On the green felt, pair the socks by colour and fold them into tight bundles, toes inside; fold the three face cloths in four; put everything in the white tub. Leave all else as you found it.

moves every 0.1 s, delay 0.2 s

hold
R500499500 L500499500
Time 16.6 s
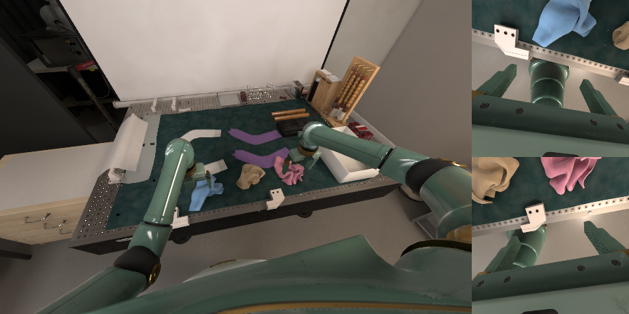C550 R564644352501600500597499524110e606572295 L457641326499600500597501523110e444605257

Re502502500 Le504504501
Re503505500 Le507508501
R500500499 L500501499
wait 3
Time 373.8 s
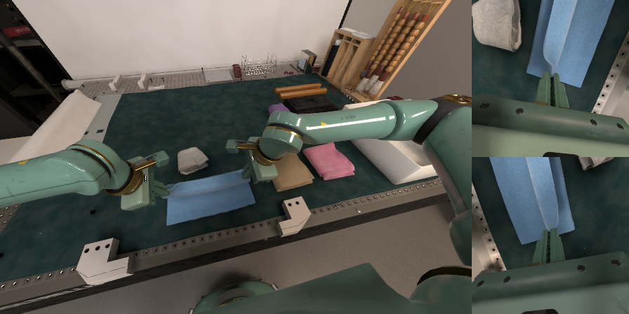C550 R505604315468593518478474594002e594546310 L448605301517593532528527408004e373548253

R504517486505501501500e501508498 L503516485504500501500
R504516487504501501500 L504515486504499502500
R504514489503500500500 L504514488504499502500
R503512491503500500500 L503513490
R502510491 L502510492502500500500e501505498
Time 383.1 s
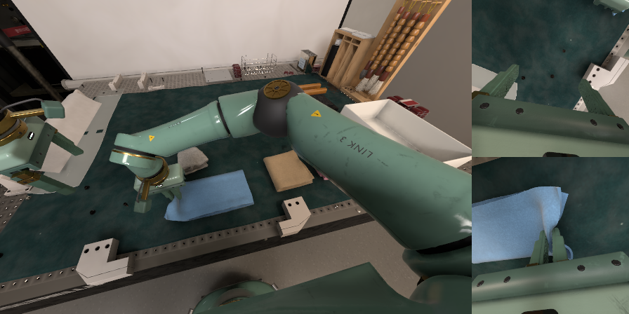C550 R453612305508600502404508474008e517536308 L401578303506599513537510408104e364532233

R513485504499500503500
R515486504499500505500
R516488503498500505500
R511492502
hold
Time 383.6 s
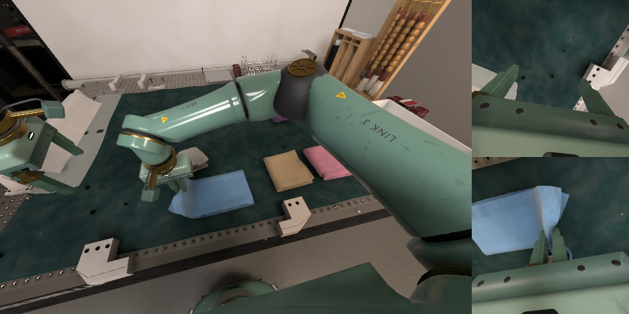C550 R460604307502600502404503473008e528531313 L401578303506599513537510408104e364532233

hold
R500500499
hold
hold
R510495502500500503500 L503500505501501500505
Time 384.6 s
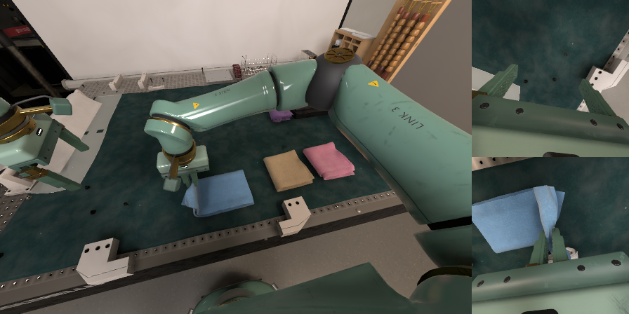C550 R469600309494600499404494473008e543530318 L403578308507599513534510407107e366532238

R524500505498500507500 L512501515
R525502505498500507500 L513502516
R524504505498500507500 L514503516
R523506505498500507500 L516504516e510498519
R522508505498500506500 L518505517e510499518
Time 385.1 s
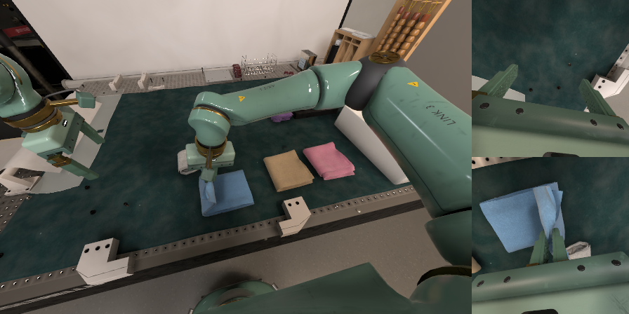C550 R480599312483599496405483474008e559532319 L408579315506599513533510406107e369532246

R521509505498500506500 L518505517e512500520
R519510505498500506500 L518506516e512502519
R518511504498500506500 L519506515e512502518
R516513503498500506500 L521506515e513502518
R515514503499500505500 L521505515
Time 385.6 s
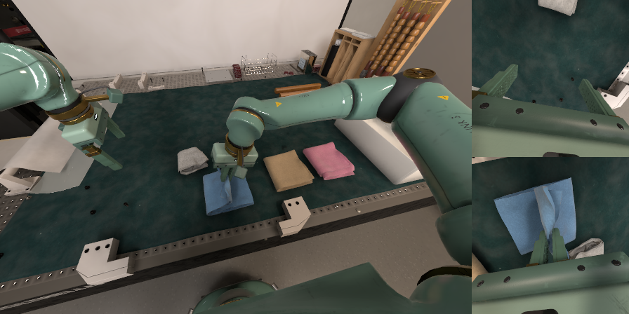C550 R492604315471595492408470475008e579539316 L418583325506599513533510406107e376532259

R513513504499500505500 L520504513
R512512503499500504500 L517505512
R510510502499501503500 L515504511
R508508502500500503500 L513504509
R507507501500500503500 L512504508
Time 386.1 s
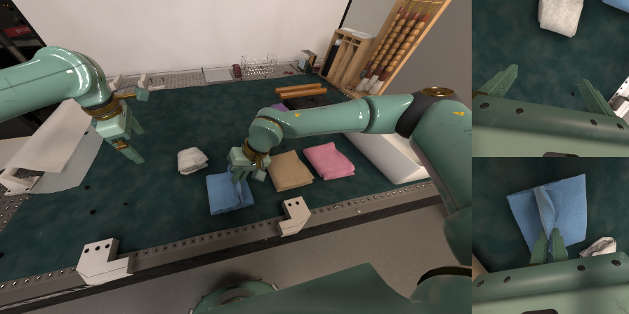C550 R499611317463593490411462475008e589545312 L428586332506599513533510406107e383533267

R506506501 L512504507
R505506501499500502500 L511503506
R503506500 L508502504
R502503500 L504501502
hold
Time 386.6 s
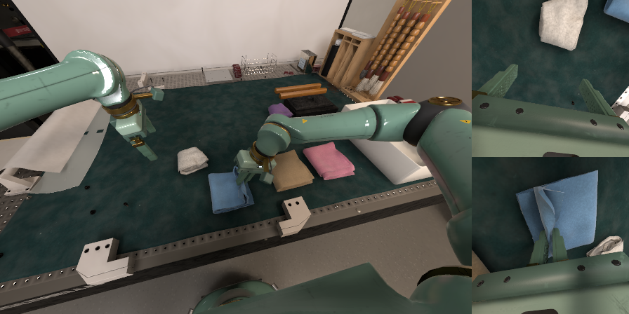C550 R502615318460591489412458476008e593548310 L434588336506599513533510406107e388534272

hold
R500500499
hold
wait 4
R503500499500500500514 L503501502501503500503
R505500500500500500518 L506503503501505500500
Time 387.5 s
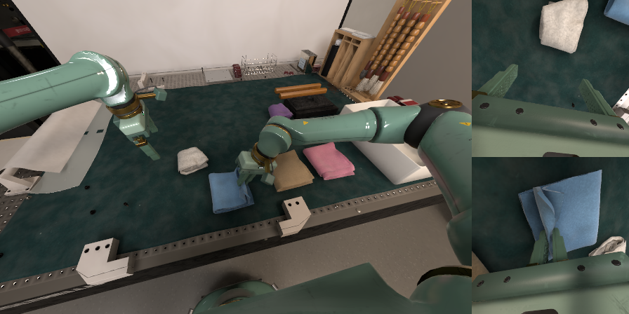C550 R502616318460591489412458476008e593548310 L434588337506599513533510406107e388534272

R507499501 L509503503500504500500
R507499502500500500512 L509503503
R507498502 L508503503
R506498501500500500505 L508503503
R507497501 L508502503
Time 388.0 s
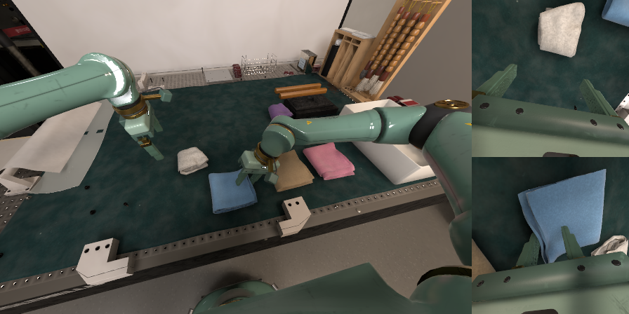C550 R505616318460591489412458476038e595547309 L437589338507599513528511405110e390535274

R508496502 L509502503
R509493502 L509503503
R510491502501500498500 L509504503
R510488502501500497500 L509504503
R509486502501500497504 L509503503
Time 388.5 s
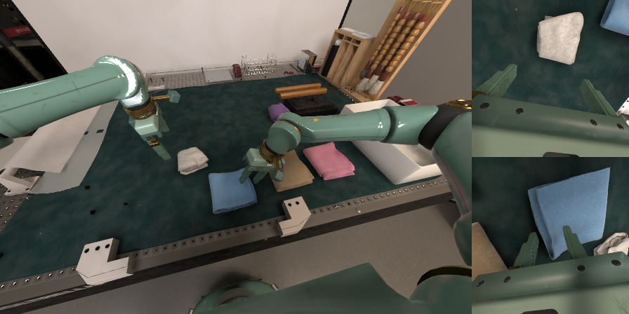C550 R509614320460591489412458476043e599545307 L442591340507599513528511405110e394537277

R505485501501500496500 L509503502
R501485499501500494503e494485505 L507502502
R496484498501500493500e486483509 L506502502
R494484498502500492500 L505502502
R491483498503500491500 L505502501
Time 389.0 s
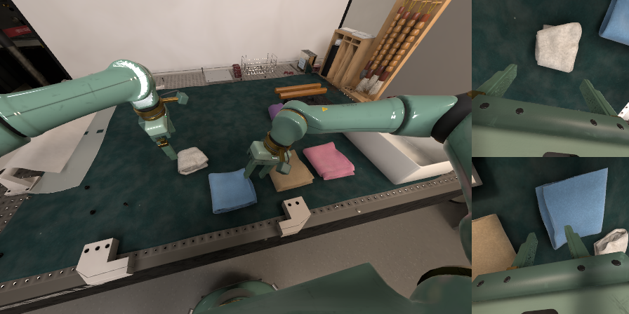C550 R512606320467594492409466475048e597539308 L446593342507599513528511405110e398537279

R489483497503500491500 L505501501
R492489497501500494505
hold
R501499500500500499497
hold
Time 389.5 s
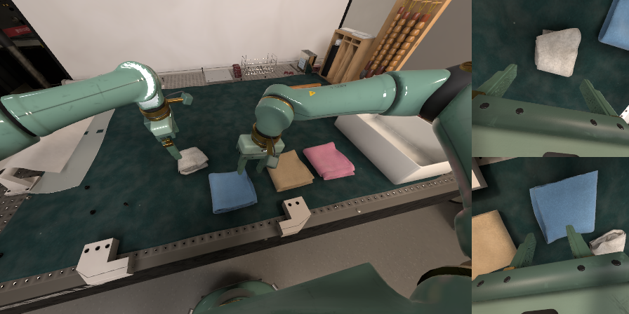C550 R508599319480598495406479474053e589533313 L448594343507599513528511405110e399538280

hold
hold
hold
hold
hold
L505508500498498502500
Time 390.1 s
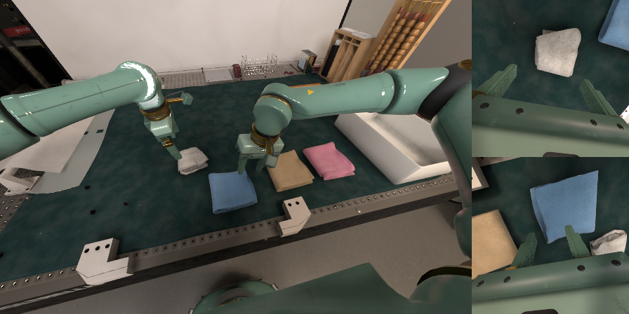C550 R508599319480598495406479474050e589532313 L448594343507599513528511405110e399538280

L510516502495496503500
L513520503494495503500
L511519503495495503500
L510518501496495503500
L509517501496496502500
